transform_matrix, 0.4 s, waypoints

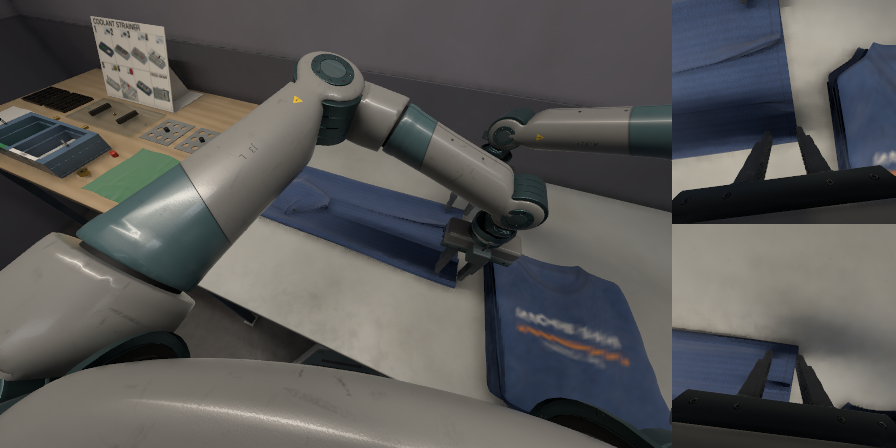R 619 -298 39, 0 0 -100, -26 -97 0, 43. L 402 -242 39, 0 0 -100, -26 -97 0, 44. Base. Camera 128 7 566, 58 9 -81, 14 -99 0
right matrix: 0.966 -0.260 -0.003 0.619 -0.260 -0.966 0.003 -0.298 -0.003 -0.002 -1.000 0.039; gripper: 0.043
left matrix: 0.966 -0.258 -0.002 0.402 -0.258 -0.966 0.002 -0.242 -0.003 -0.001 -1.000 0.039; gripper: 0.044
base: 0.000 0.000 0.000

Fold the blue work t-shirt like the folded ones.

right matrix: 0.966 -0.260 -0.001 0.619 -0.260 -0.966 0.003 -0.297 -0.002 -0.002 -1.000 0.020
left matrix: 0.966 -0.257 -0.001 0.402 -0.257 -0.966 0.001 -0.242 -0.001 -0.001 -1.000 0.021
